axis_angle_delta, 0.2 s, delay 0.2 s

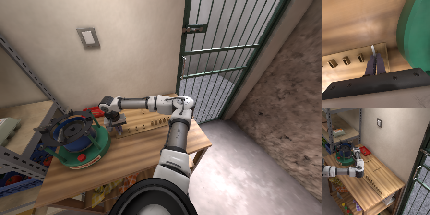R 689 180 42, 1 -1 -100, -16 99 -1, 5. Base. Camera 252 -13 615, 72 -12 -68, -16 -99 0

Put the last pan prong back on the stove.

position: -0.1 0.5 6.2; rotation: 0.01 0.01 -1.00 4.3; gripper: 0.0
base: 0.0 0.0 0.0
